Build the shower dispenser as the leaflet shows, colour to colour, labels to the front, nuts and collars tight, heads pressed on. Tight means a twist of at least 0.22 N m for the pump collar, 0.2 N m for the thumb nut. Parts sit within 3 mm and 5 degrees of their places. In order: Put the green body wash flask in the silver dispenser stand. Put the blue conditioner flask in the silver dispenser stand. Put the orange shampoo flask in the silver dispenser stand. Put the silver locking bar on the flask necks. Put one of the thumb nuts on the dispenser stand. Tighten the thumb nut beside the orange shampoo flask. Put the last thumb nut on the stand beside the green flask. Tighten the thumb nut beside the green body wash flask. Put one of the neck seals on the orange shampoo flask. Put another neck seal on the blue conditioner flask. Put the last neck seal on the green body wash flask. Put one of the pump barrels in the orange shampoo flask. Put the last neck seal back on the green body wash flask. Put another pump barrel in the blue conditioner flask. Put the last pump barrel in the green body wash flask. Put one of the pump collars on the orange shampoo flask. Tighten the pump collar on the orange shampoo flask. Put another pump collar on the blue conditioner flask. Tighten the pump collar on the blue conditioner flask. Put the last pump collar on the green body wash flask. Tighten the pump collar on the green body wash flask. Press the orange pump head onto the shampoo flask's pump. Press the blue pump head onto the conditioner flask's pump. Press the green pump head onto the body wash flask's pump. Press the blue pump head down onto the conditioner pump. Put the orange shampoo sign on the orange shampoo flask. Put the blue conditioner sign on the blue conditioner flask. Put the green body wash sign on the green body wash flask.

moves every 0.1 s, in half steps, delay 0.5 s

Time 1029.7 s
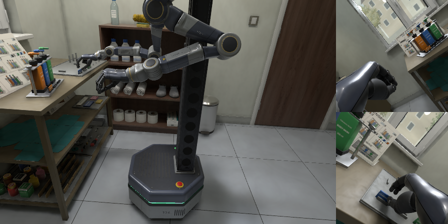C527 R352602605452588501412452502014t516547622i521576625m504576625r490538559l478537554e477570607 L430580455442582500582558500000t514452623i521445625m504449625r487449622l472447609e555531459

hold
Rt502509496i501498501m500497501
hold
Rt502508496i501498501
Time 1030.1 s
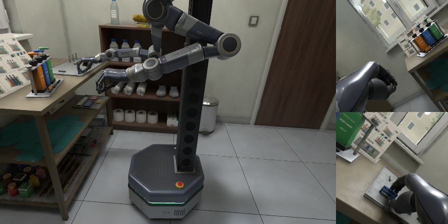C527 R352605605452588501413452502014t516547622i521576625m504576625r490538559l478537554e478570607 L430580455442582500582558500000t514452623i521445625m504449625r487449622l472447609e555531459

Rt501505497i500498500m500497500
Ri500497500m500496500
Ri500497500
Ri500497500m500496500
Rm500496499
Rt501502499i500497500m500496499
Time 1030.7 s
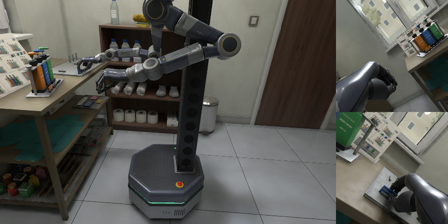C527 R352605605452588501413452502003t518556618i522574626m504574626r490538559l478537554e478570607 L430580455442582500582558500000t514452623i521445625m504449625r487449622l472447609e555531459

Rt501503498m500496499
hold
hold
R502484498t500503499
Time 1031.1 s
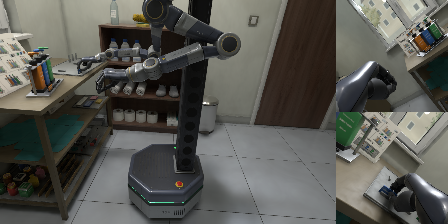C527 R352605605452587501413452502000t519557617i522572626m504570626r490538559l478537554e478570607 L430580455442582500582558500000t514452623i521445625m504449625r487449622l472447609e555531459

R502466496
R500450482502498502500
R498446464502496500500t500501499
R495458434504492498500t500500499
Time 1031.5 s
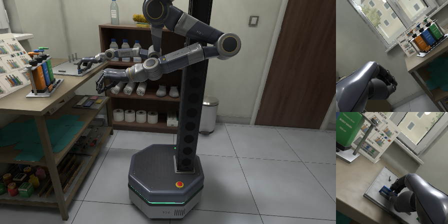C527 R352605605452587501413452502000t519557616i522571627m504569626r490538559l478537554e477570607 L430580455442582500582558500000t514452623i521445625m504449625r487449622l472447609e555531459

R493476410506488499500t499500500
R493488398506488499500
R495494394506488499500
R495496394506486499500t499502500
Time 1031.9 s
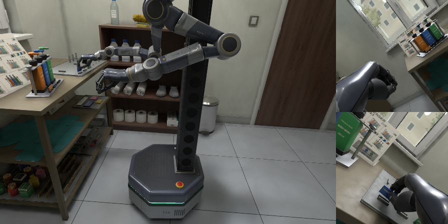C527 R352597602451587501413451501000t519558617i522571627m504568626r490538559l478537554e477570606 L430580455442582500582558500000t514452623i521445625m504449625r487449622l472447609e555531459

R495498396506486499500e469498489
R491498396506488499500e459494492
R487500395506486499500
R485504397506486501500
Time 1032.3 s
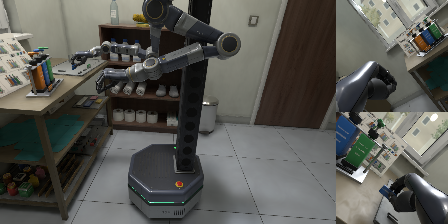C527 R350593583453588500412453492000t519556617i522571627m504567626r490538559l478537554e473572599 L430580455442582500582558500000t514452623i521445625m504449625r487449622l472447609e555531459

R484510403506488501500
R483516415506488501500
R483520431504490502500
R489520451502494500500
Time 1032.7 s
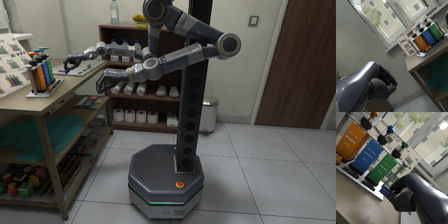C527 R348593559453588500413454481000t519557618i522571627m504568626r490538559l478537554e464571597 L430580455442582500582558500000t514452623i521445625m504449625r487449622l472447609e555531459

R495516468
R498506484
hold
hold
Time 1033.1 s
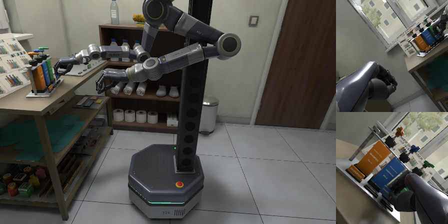C527 R344596539453588500416455470000t519557618i522571627m504568626r490538559l478537554e453568592 L430580454442582500582558500000t514452623i521445625m504449625r487449622l472447609e555531459

R502500502
hold
hold
R502500502
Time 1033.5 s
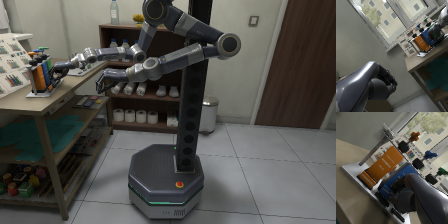C527 R343599533454589500416456469000t519557618i522571627m504568626r490538559l478537554e451568590 L430580454442582500582558500000t514452623i521445625m504449625r487449622l472447609e555531459

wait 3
R500500504500494496500
R499500508499490492500
R499500510499490490500
R501500508499492490500
R501500506
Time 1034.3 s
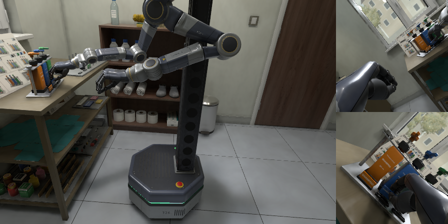C527 R343599533454589500416456469000t519557618i522571627m504568626r490538559l478537554e451568590 L430580454442582500582558500000t514452623i521445625m504449625r487449622l472447609e555531459

R502502502500498498500
R502502500500498500500
R502504500
R502504502
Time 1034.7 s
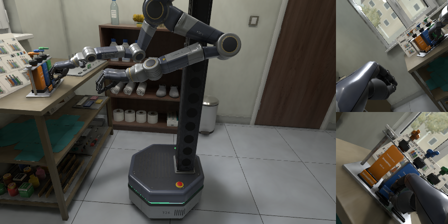C527 R343599534459591496416461463000t519557618i522571627m504568626r490538559l478537554e448565594 L430580455442582500582558500000t514452623i521445625m504449625r487449622l472447609e555531459

R502502502
hold
hold
R504500498
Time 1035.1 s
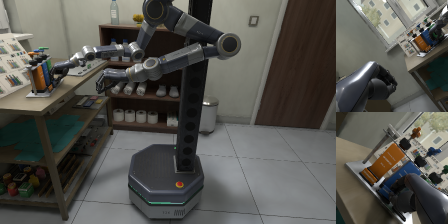C527 R343600535460592496416462462000t519557618i522571627m504568626r490538559l478537554e447565595 L430580454442582500582558500000t514452623i521445625m504449625r487449622l472447609e555531459

R503502494500498502500
R502504496494498499500e495494509
R500506502487500495500
R499506506485500494500
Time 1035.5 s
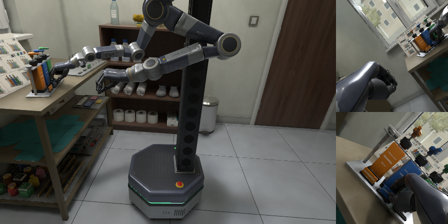C527 R343601535461592496416462462000t519557618i522571627m504568626r490538559l478537554e448565595 L430580454442582500582558500000t514452623i521445625m504449625r487449622l472447609e555531459

R499506506485500494500
R500502504491500495500
R502500502
hold
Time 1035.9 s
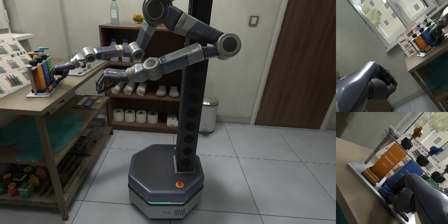C527 R343602534462592491415461463000t519557618i522571627m504568626r490538559l478537554e447564596 L430580454442582500582558500000t514452623i521445625m504449625r487449622l472447609e555531459

hold
Rt498491504i500504500m500503499
Rt498488505
Rt498488505i500504500
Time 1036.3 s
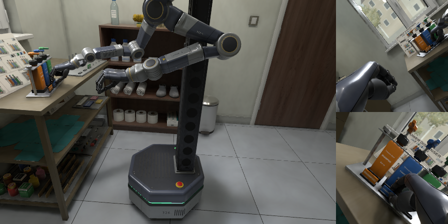C527 R343603534465593485414462466000t519557618i522571627m504568626r490538559l478537554e446563598 L430580455442582500582558500000t514452623i521445625m504449625r487449622l472447609e555531459

Rt499495502m500504500
Rt500501500i500502500m500504501
Rm500504501
Rt500502499m500504501
Rt500501499m500503499
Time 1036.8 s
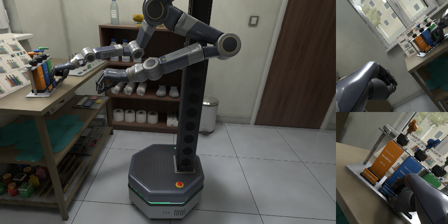C527 R343603535465593485414462466009t517548622i522575627m504570625r490538559l478537554e446563598 L430580455442582500582558500000t514452623i521445625m504449625r487449622l472447609e555531459

hold
Rm501503499
Rm501504500
Rm500505501
R500496500
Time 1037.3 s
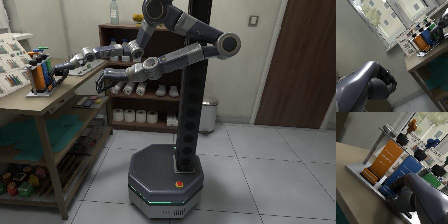C527 R343603535465593485414462466013t517548622i522577627m504574625r490538559l478537554e446563598 L430580455442582500582558500000t514452623i521445625m504449625r487449622l472447609e555531459

R502480502m498505501
R505464508
R511458527m498504501
R516460553500502500500m499502501
R518472577498504502500i499501499m501498500
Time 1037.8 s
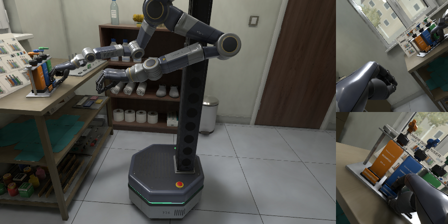C527 R343603535465592485414462466013t517548621i522577627m505575625r490538559l478537554e447563597 L430580455442582500582558500000t514452623i521445625m504449625r487449622l472447609e555531459

R518484593498506502500m501497499
R516490599500508502500m501497499e547500541
R515494601500510502500t500499500i500499499e544498540
R513496601500512502500e544498536
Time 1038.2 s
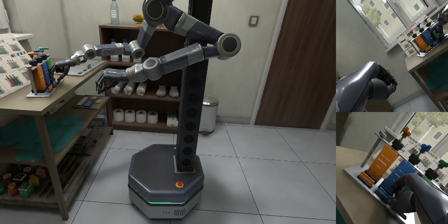C527 R344596539465592485414462466015t517548621i522577627m503580626r490538559l478537554e449563602 L430580454442582500582558500000t514452623i521445625m504449625r487449622l472447609e555531459

R513498601500512502500i500499500
R513500603498510502500
R511502603498510504500
R511500603500510504500
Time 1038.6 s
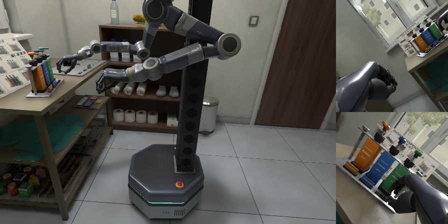C527 R348593559462592487413460471014t517548621i521578626m504577625r490538559l478537554e460564611 L430580455442582500582558500000t514452623i521445625m504449625r487449622l472447609e555531459

R510498599500510502500
R510498599500512502500e525472542
R511498601500512502500e523468542
R511498603500510502500e521464542
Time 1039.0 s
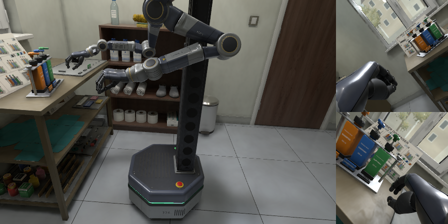C527 R350593582459591489412458479015t517547621i521577626m504577625r490538559l478537554e469562618 L430580455442582500582558500000t514452623i521445625m504449625r487449622l472447609e555531459

R511500601500510504500e516462541
R510500599500512504500e514464535
R508500598500512502500e508474523
R507498584500510502500e507488509
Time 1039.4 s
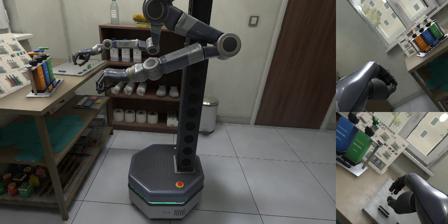C527 R352593605456590493411456486015t517547621i521577626m504577625r490538559l478537554e475557627 L430580455442582500582558500000t514452623i521445625m504449625r487449622l472447609e555531459

R507496568500510504500e508502499
R507498552500510504500e506506495
R508500535500508502500e504506496
R504500516e502502498
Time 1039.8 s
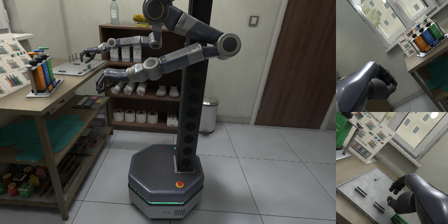C527 R354593628454589497412454494015t517547621i521577626m504577625r490538559l478537554e477549634 L430580455442582500582558500000t514452623i521445625m504449625r487449622l472447609e555531459

R502500504
hold
hold
hold
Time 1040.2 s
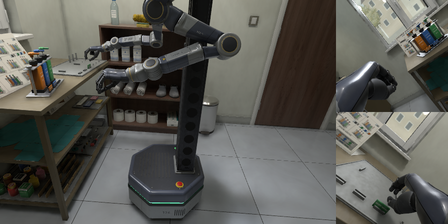C527 R355593642452587500413452500015t517547621i521577626m504577625r490538559l478537554e479550633 L430580455442582500582558500000t514452623i521445625m504449625r487449622l472447609e555531459

hold
R500496498
R500496496
hold
R502498498
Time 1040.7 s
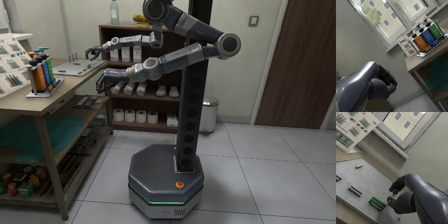C527 R355593643451587501413451501015t517547621i521577626m504577625r490538559l478537554e479550633 L430580455442582500582558500000t514452623i521445625m504449625r487449622l472447609e555531459

hold
hold
R504516496
R505534493500502500500
R505540493
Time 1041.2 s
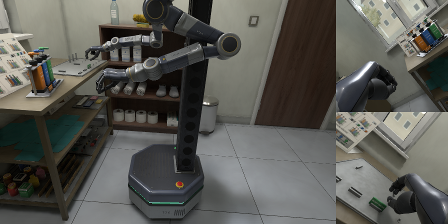C527 R355593643451587501413451501015t517547621i521577626m504577625r490538559l478537554e479550634 L430580455442582500582558500000t514452623i521445625m504449625r487449622l472447609e555531459

R504538496500502500500
R502530498
R502522500
R502516500
R502514500
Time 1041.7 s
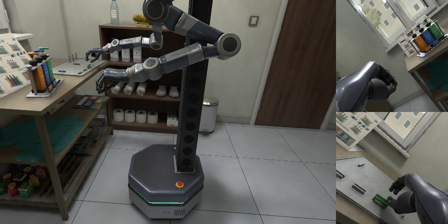C527 R356599642452588501413452502015t517547621i521577626m504577625r490538559l478537554e479554630 L430580455442582500582558500000t514452623i521445625m504449625r487449622l472447609e555531459

hold
hold
hold
Rt502510496i501498501m500497501
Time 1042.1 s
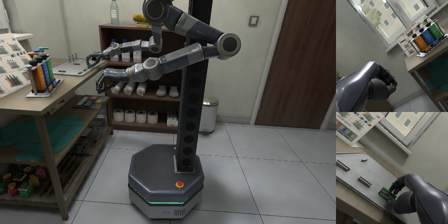C527 R356605642452588501412452502015t517547621i521577626m504577625r490538559l478537554e477558626 L430580455442582500582558500000t514452623i521445625m504449625r487449622l472447609e555531459

hold
Rt502509496i501498501
Rt501504497i500497500m500497500
Ri500496500m500496500
Ri500496500
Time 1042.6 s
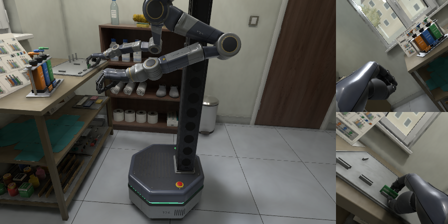C527 R356606642452588501412452502013t517549621i521576626m504576625r490538559l478537554e477558625 L430580455442582500582558500000t514452623i521445625m504449625r487449622l472447609e555531459

Ri500496500m500496500
Rt500501500i499495499m500496499
Rt500502500i499495499m500495499
Rt500503499
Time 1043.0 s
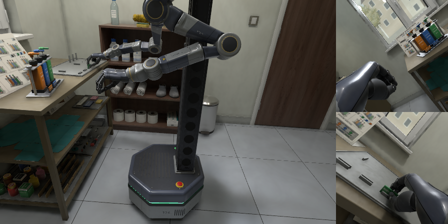C527 R356606642452588501412452502000t519558616i522573627m504572626r490538559l478537554e477558625 L430580455442582500582558500000t514452623i521445625m504449625r487449622l472447609e555531459

Rt500504499
hold
R502498500t500503499
R504484500e506488515
R504466498e511476529
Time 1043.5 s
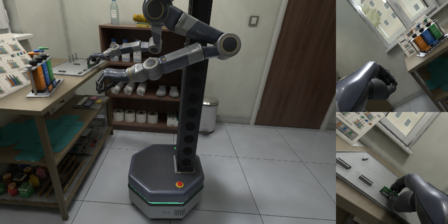C527 R356605642452587501413452502000t519557617i521571626m503570626r490538559l478537554e477558625 L430580455442582500582558500000t514452623i521445625m504449625r487449622l472447609e555531459

R501452488e512464539
R497448470502498500500e506456542
R492460445502494500500t500499499e499468526
R487476419502490500500t500498499e493508493
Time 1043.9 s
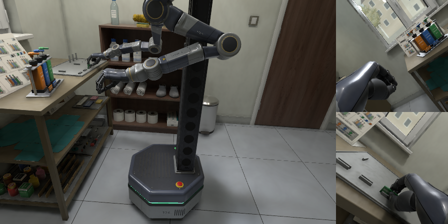C527 R356604642452588501412452502000t519558617i521571627m503570627r490538559l478537554e478557626 L430580455442582500582558500000t514452623i521445625m504449625r487449622l472447609e555531459

R486488401504490500500t500498499e492542461
R485492397504492500500
R483494399504490500500t500502499
R482498403506490499500t500504499
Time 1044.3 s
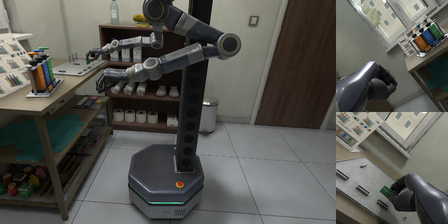C527 R356595638452588502412452500000t519558617i521571627m503568626r490538559l478537554e479551633 L431580455442582500582558500000t514452623i521445625m504449625r487449622l472447609e555531459

R484498403506490499500
R486498401504490500500
R486498401504490500500
R485498399506490499500
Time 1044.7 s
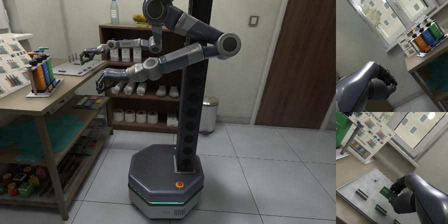C527 R352593614452588500412452492000t519555616i521569626m504567626r490538559l478537554e476559624 L430580455442582500582558500000t514452623i521445625m504449625r487449622l472447609e555531459

R487498399506490499500t500504499
R489498397504490502500e468508467
R487502399504490502500t499505499
R482508403506490501500
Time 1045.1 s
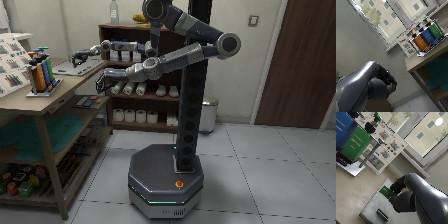C527 R348593592453588500413454483000t519556617i521570626m504567626r490538559l478537554e470566613 L430580455442582500582558500000t514452623i521445625m504449625r487449622l472447609e555531459

R483516417504490500500t499503498
R485520433502492500500
R489518451502494502500
R494516464
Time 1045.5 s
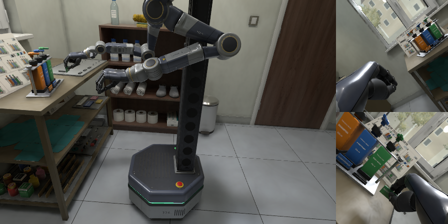C527 R344593570453588500414455475000t519557617i521570626m504568626r490538559l478537554e463568605 L430580455442582500582558500000t514452623i521445625m504449625r487449622l472447609e555531459

R498508480
hold
hold
R502500502
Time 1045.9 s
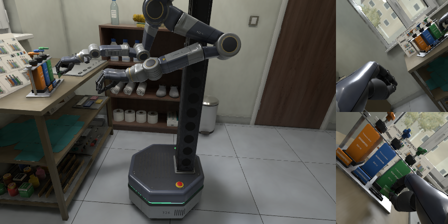C527 R341598554454589499416456468000t519557617i521571627m503568626r490538559l478537554e456567599 L430580455442582500582558500000t514452623i521445625m504449625r487449622l472447609e555531459

hold
R502500502
R502500504
hold
hold
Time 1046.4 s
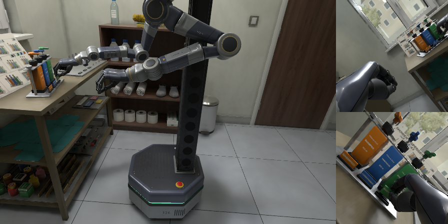C527 R340599552453588499416455468000t519557617i521571627m503568626r490538559l478537554e455568597 L430580455442582500582558500000t514452623i521445625m504449625r487449622l472447609e555531459

R498502498502496496500
R496504496501490492500
R498504498501492494500
hold
R504502500
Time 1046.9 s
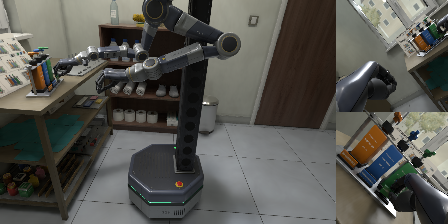C527 R340599552453588499416455468000t519557617i521571627m503568626r490538559l478537554e455568598 L430580455442582500582558500000t514452623i521445625m504449625r487449622l472447609e555531459

R502504500
R500504500
R500502500
hold
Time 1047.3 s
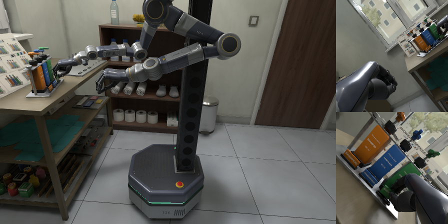C527 R340600551457590498416459464000t519557617i521571627m503568626r490538559l478537554e452565601 L430580455442582500582558500000t514452623i521445625m504449625r487449622l472447609e555531459

hold
hold
hold
hold
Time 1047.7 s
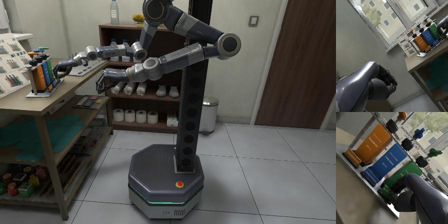C527 R340601551457590498416459464000t519557617i521571627m503568626r490538559l478537554e452565600 L430580455442582500582558500000t514452623i521445625m504449625r487449622l472447609e555531459

R502498500
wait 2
R504500496
R503502494498498502500
R502504498492498501500
R500506502487500495500
R500508504485500494500
R499506506485500494500
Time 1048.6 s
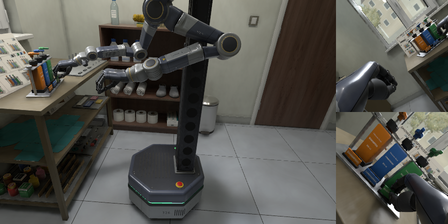C527 R340601551457590498416459464000t519557617i521571627m503568626r490538559l478537554e452565600 L430580455442582500582558500000t514452623i521445625m504449625r487449622l472447609e555531459

R500504504491500495500
hold
hold
Rt499490505i500504500m500503500
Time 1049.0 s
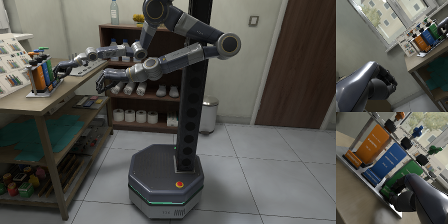C527 R340603551459591491416458467000t518557617i521571627m503568626r490538559l478537554e451564602 L430580455442582500582558500000t514452623i521445625m504449625r487449622l472447609e555531459

Rt499488505
Rt500488505
R500498500t499492503i500503500m500503499
Rt499499501
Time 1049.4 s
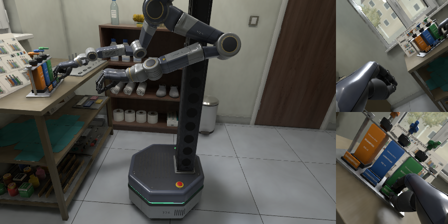C527 R340604551461591487415459468000t518558617i521571627m503568626r490538559l478537554e450563603 L430580455442582500582558500000t514452623i521445625m504449625r487449622l472447609e555531459

Rt499502500i500502500m501503500
Rt500503499i500502500m501504500
Rm500504500
hold
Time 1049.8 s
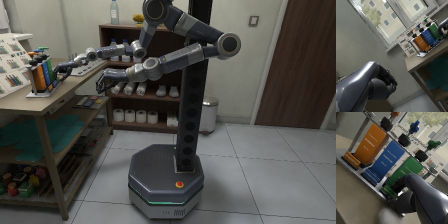C527 R340604551461591487415459468013t517545622i521575627m503571626r490538559l478537554e450563603 L430580455442582500582558500000t514452623i521445625m504449625r487449622l472447609e555531459

Rm499504500
Rm500505501
hold
R502494500
R504478500m500505501
R508462501m500505501
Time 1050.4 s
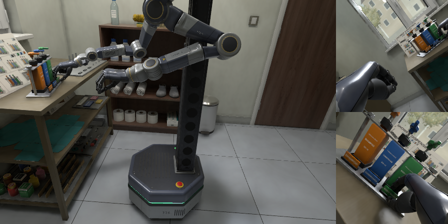C527 R340604551461591487415459468014t517547622i521578627m504574625r490538559l478537554e450563603 L430580455442582500582558500000t514452623i521445625m504449625r487449622l472447609e555531459

R524448514500502500500e520502518
R543440528498506500500e542514518
R558440536498516502500m500498499e568532495
R565442543499526506500m500497499e583542467
R561448542497532506500
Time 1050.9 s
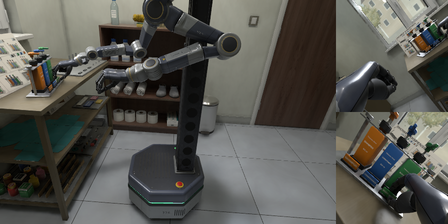C527 R340599551461591487415459468015t517547622i521578627m504578626r490538559l478537554e451563604 L430580455442582500582558500000t514452623i521445625m504449625r487449622l472447609e555531459

R552456535497532506500
R539468528499528506500
R531480523500522504500
R518490514500514502500
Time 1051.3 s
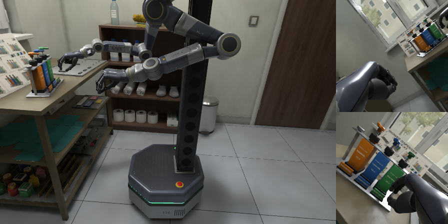C527 R351587559457590491413456479016t517547622i521578627m504578626r490538559l478537554e465569603 L430580455442582500582558500000t514452623i521445625m504449625r487449622l472447609e555531459

hold
hold
hold
hold
